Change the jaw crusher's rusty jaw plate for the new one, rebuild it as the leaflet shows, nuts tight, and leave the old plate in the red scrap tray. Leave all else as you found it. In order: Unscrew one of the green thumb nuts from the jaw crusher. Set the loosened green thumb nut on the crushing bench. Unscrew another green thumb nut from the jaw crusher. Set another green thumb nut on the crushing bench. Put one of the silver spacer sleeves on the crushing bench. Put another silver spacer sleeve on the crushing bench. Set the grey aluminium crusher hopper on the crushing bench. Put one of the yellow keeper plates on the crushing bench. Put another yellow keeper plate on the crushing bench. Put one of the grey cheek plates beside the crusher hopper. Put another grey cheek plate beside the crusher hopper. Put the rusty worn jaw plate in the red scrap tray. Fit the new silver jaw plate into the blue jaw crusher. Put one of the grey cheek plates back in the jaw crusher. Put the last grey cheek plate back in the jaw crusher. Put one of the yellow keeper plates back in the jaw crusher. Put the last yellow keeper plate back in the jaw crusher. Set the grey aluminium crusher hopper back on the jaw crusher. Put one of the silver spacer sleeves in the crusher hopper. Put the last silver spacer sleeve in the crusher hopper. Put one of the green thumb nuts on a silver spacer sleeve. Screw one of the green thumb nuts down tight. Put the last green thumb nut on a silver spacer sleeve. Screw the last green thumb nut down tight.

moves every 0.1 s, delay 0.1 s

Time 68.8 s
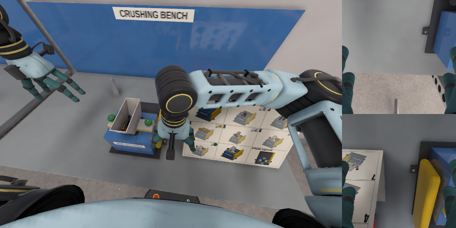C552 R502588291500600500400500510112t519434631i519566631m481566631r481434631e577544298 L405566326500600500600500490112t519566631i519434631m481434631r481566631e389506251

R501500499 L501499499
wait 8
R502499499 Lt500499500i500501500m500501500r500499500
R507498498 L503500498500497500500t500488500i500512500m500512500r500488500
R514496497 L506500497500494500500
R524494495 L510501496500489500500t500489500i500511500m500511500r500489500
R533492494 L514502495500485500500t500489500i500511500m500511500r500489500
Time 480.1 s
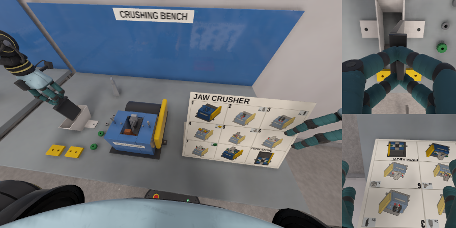C552 R597567282500600500400500510112t519434631i519566631m481566631r481434631e627545219 L379586339501600500599499486000t520502627i519495629m481495629r481505630e377540263

hold
hold
L499499499
L497501498
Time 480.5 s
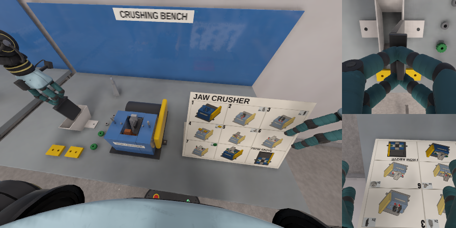C552 R597567282500600500400500510112t519434631i519566631m481566631r481434631e627545219 L379586339501600500599499486000t520502627i519495629m481495629r481505630e376540263

L496505498
L497508499
L498511499
L500513499
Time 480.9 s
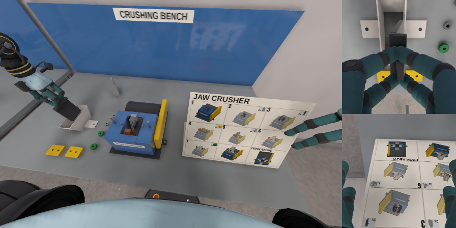C552 R597567282500600500400500510112t519434631i519566631m481566631r481434631e627545219 L378588339501600500599499486000t520502627i519495629m481495629r481505630e376541263

L500514498
L501515498
L501515498
L501515498
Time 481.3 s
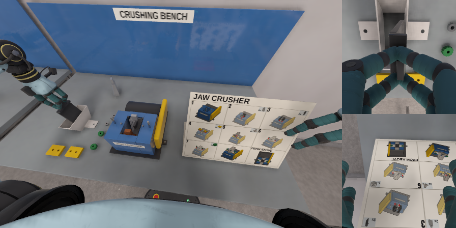C552 R597567282500600500400500510112t519434631i519566631m481566631r481434631e627545219 L378594339501600500599499486000t520502627i519495629m481495629r481505630e376543262

L501514499
L501513500
L501512499
L500511498
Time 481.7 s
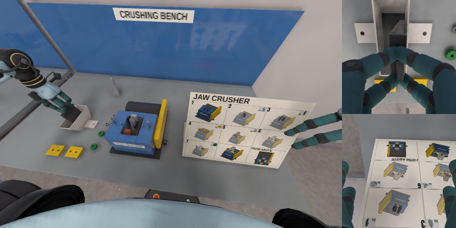C552 R597567282500600500400500510112t519434631i519566631m481566631r481434631e627545219 L378600339501600500599499486000t520502627i519495629m481495629r481505630e376543262

L500508497
L500505498
L501501498
hold
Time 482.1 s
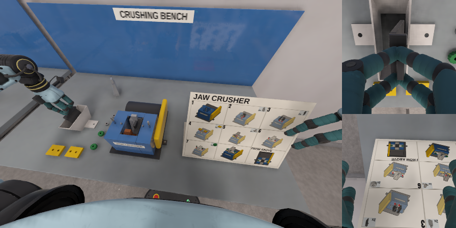C552 R597567282500600500400500510112t519434631i519566631m481566631r481434631e627545219 L378603339501600500599499486000t520502627i519495629m481495629r481505630e376544262

hold
L501497499
hold
hold
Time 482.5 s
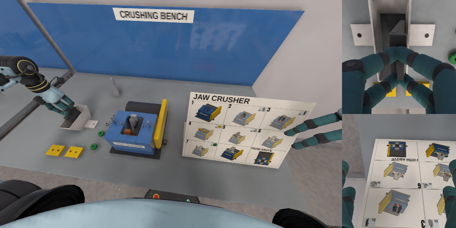C552 R597567282500600500400500510112t519434631i519566631m481566631r481434631e627545219 L378603338501600500599499486000t520502627i519495629m481495629r481505630e376544262

L501498499
L501499499
L500500500
L500501500
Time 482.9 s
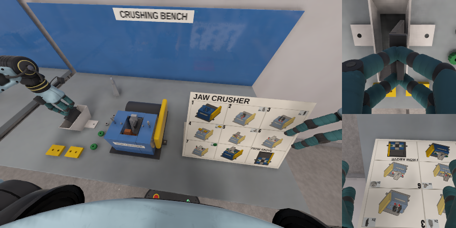C552 R597567282500600500400500510112t519434631i519566631m481566631r481434631e627545219 L378604339501600500599499486000t520502627i519495629m481495629r481505630e376544262

L501501500
L501501499
L501501499
L501501499
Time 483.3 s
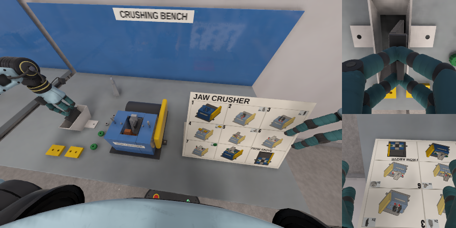C552 R597567282500600500400500510112t519434631i519566631m481566631r481434631e627545219 L378605339501600500599499486000t520502627i519495629m481495629r481505630e376544262

L501501499
L501501498
L501501498
L500503498
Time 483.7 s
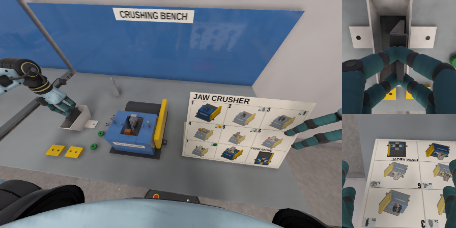C552 R597567282500600500400500510112t519434631i519566631m481566631r481434631e627545219 L378606339501600500599499486000t520502627i519495629m481495629r481505630e376544263

L500497499
hold
hold
hold
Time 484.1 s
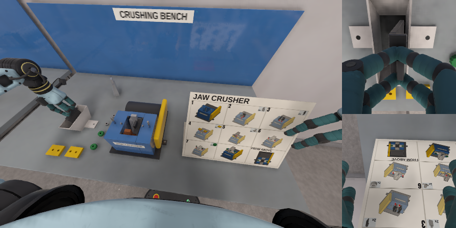C552 R597567282500600500400500510112t519434631i519566631m481566631r481434631e627545219 L378606339501600500599499486000t520501627i519495629m481495629r481505630e376544263

L501498498
hold
hold
L501500498
L503500498
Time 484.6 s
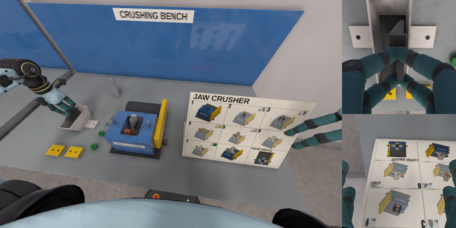C552 R597567282500600500400500510112t519434631i519566631m481566631r481434631e627545219 L378606339501600500599499486000t520501627i519495629m481495629r481505630e376544262

L504500498
L505500498
L505500497
L505500497
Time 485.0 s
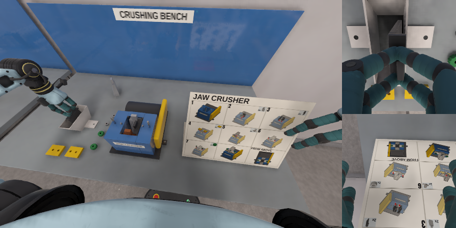C552 R597567282500600500400500510112t519434631i519566631m481566631r481434631e627545219 L379606339500600500599500486000t520501627i519495629m481495629r481505630e376544262

L504500498
L504500498
L504500499
L505500499
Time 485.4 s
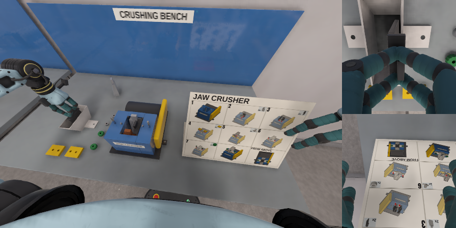C552 R597567282500600500400500510112t519434631i519566631m481566631r481434631e627545219 L381606338500600500599500486000t520501627i519495629m481495629r481505630e376544262

L506500499
L505500498
hold
hold
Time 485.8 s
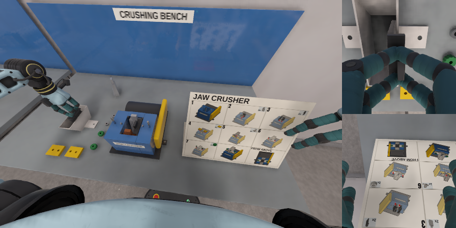C552 R597567282500600500400500510112t519434631i519566631m481566631r481434631e627545219 L382606338500600500599500486000t520502627i519495629m481495629r481505630e376544262

hold
L501501499t499486492i500528481m500528481r500471480
L502501499t499493496i500520488m500519488r500479487
Lt499506501i500502497m500502497r500498497
L501500499t499515503i500489501m500489501r500511501
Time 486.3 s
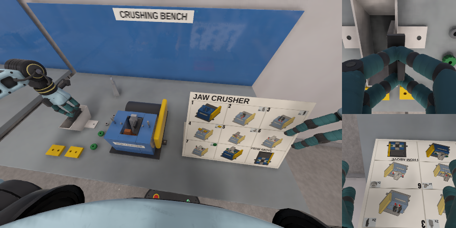C552 R597567282500600500400500510112t519434631i519566631m481566631r481434631e627545219 L383606338500600500599500486000t520502628i519495629m481495629r481505630e376544262

Lt499515504i500487502m500488502r500512502
Lt499514503r500512501
Lt499510502r500508500
Lt498507501r500505500
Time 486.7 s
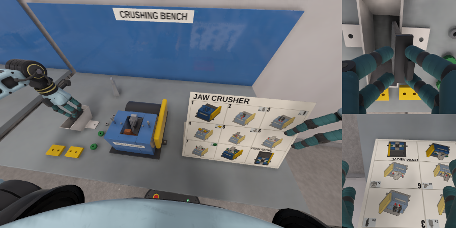C552 R597567282500600500400500510112t519434631i519566631m481566631r481434631e627545219 L383606338500600500599500486018t520517631i519484631m481484631r481518631e376544262

hold
L501499499500501501500t499501500i500502500m500501500r500500499
Lt500493498i500509497m500509497r500490497
Lt500486495i500518493m500517493r500481493
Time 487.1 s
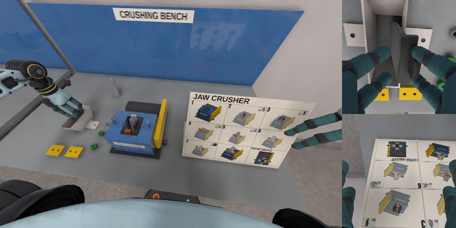C552 R597567282500600500400500510112t519434631i519566631m481566631r481434631e627545219 L383607338500600500599500486023t519521631i519483631m481483631r481521631e376544262

Lt500482493i500523488m500523488r500475489
Lt500490496i500514493m500514493r500484493
Lt500501501i500500501m500501500r500497499
L500499499t499505502i500494503m500496502r500502501
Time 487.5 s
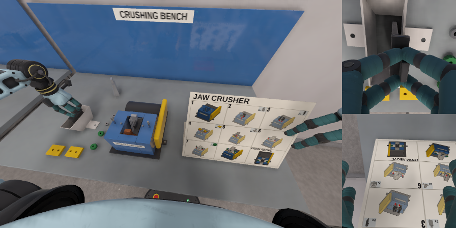C552 R597567282500600500400500510112t519434631i519566631m481566631r481434631e627545219 L383607338500600500599500485000t519509627i519497625m481496626r481509627e376544263

L499499498502500499500t499506503i500492504m500493504r500505502
L500500498505500499500i500493503
L500500498507500499500t500504501i500495502m500495502r500503501
L500500498508500499500t500501500i500495501m500495501r500501501
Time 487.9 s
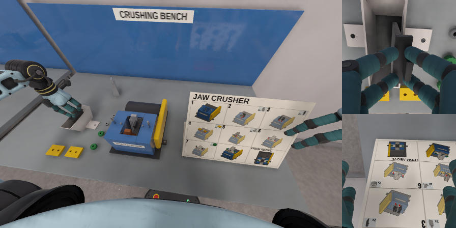C552 R597567282500600500400500510112t519434631i519566631m481566631r481434631e626545219 L383607338501600503599500485009t519515630i519490629m481490629r481514629e375546260

L500500498508500499500t500501500i500496501m500495501r500501501
L500498499509500499500i500496501r500501501
L500498499509500499500m500497501
L500498498509500499500r500502501
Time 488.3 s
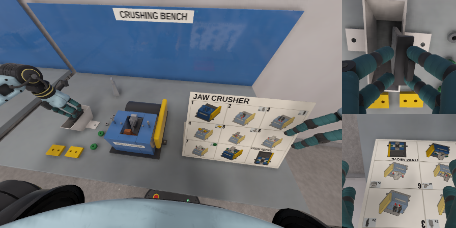C552 R597567282500600500400500510112t519434631i519566631m481566631r481434631e627545220 L383606338502599512599500485015t519517630i519486630m481486630r481514630e374552255

L501498498509500499500t499500500i500498500
L500498497509500499500m500499500
L500498497509500498500m500499500
L500498497509500498500
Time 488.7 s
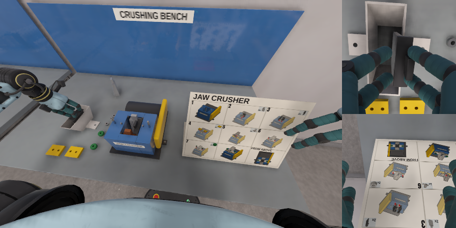C552 R597567282500600500400500510112t519434631i519566631m481566631r481434631e627545220 L383606338503597522599501485018t519518631i519484630m481484631r481514630e374559249

L501498498509500498500
L500498498509500499500
L501498498509500499500t499498500i500503500m500503500
L500498498509500499500
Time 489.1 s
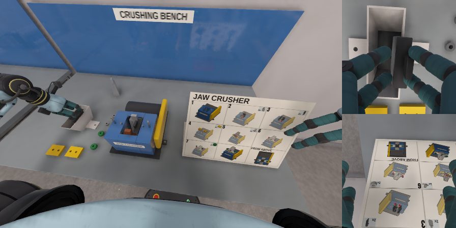C552 R597567282500600500400500510112t519434631i519566631m481566631r481434631e627545220 L383606338504595532599500485019t519519631i519484630m481484631r481514630e375565244

L501498498509500499500
L500498497509500499500
L500498497507500499500
L500499498505500499500
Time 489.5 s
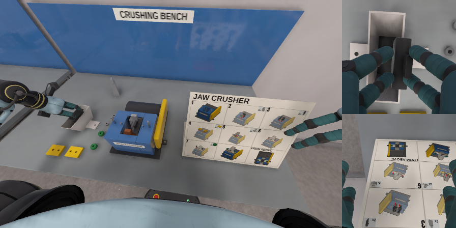C552 R597567282500600500400500510112t519434631i519566631m481566631r481434631e627545220 L383605338505591541599501485017t519519632i519486630m481486631r481513630e376570240

hold
L500499499
hold
hold
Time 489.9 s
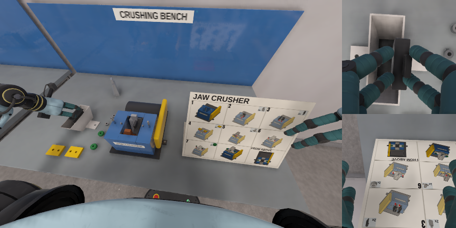C552 R597567282500600500400500510112t519434631i519566631m481566631r481434631e627545220 L383605338506590544599500485017t519519632i519486630m481486631r481513629e377572239

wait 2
Lt500499500r500499500
Lt500501500
L500500498t500503500i500498500m500498500r500501499
Lt500505500i500495500m500495500r500503499
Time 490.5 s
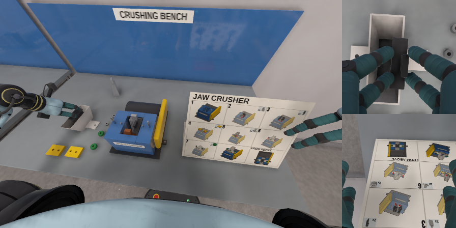C552 R597567282500600500400500510112t519434631i519566631m481566631r481434631e627545220 L383605338506590544599500485016t519518632i519486630m481486631r481515631e377572239

Lt500507500i500492500m500490500r500506500
L500500499t500504500m500489501r500506501
Li500495501m500494500
Lm500498500r500503501
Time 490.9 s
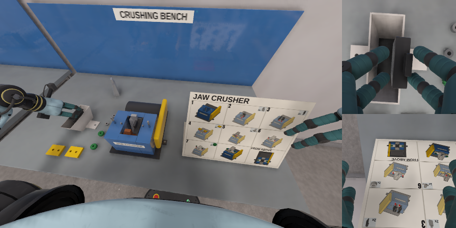C552 R597567282500600500400500510112t519434631i519566631m481566631r481434631e627545220 L383605337506590544599500486030t519525632i519479630m481477631r481521631e377572239

L500499499
L500498499t500499499i500499500
L500496498
L500493498
L500490497
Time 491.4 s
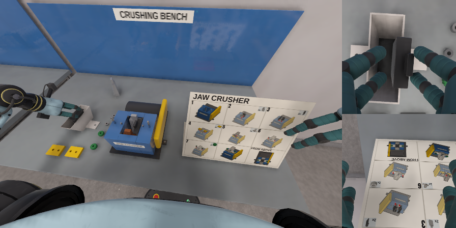C552 R597567282500600500400500510112t519434631i519566631m481566631r481434631e627545220 L383604337506590544599500486031t519524631i519477631m481476631r481523631e377572239

L501486495t500499500
L500482494
L500480495
L499483496
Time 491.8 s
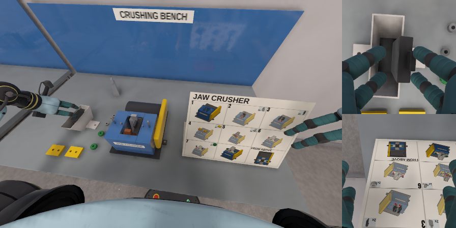C552 R597567282500600500400500510112t519434631i519566631m481566631r481434631e627545220 L383600336506590544599500485030t519523631i519477631m481476631r481523631e377572238

hold
hold
hold
L500499499
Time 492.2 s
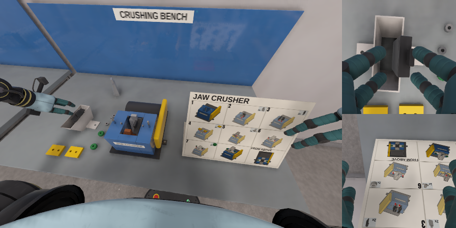C552 R597567282500600500400500510112t519434631i519566631m481566631r481434631e627545220 L383597335506590544599500485030t519523631i519477631m481476631r481523631e377571239

hold
hold
hold
L500500499
hold
L499500499
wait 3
Lt500511500i500491500m500507500r500494500
Lt500520501i500487501
